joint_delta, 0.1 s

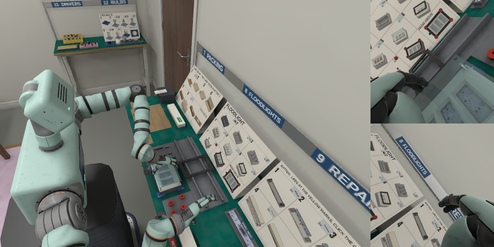R joints 20 83 -36 135 -13 -60 112, 496 -290 168, 76 -1 -65, 64 17 75, 81, tips 13 -27 94, 18 105 94, 3 106 95. L joints 99 32 -99 118 76 -97 146, 430 1 68, 1 2 -100, -100 1 -1, 81, tips 12 20 98, 18 -98 99, 3 -99 100. Torso joints 226. Base. Camera 268 -573 920, 30 68 -67, 93 -38 4

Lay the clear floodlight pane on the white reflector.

R499501500500499500501500t500500500i500500500m500500500 L500500500500500501499500t499497501i499506503m500504501 B500500500
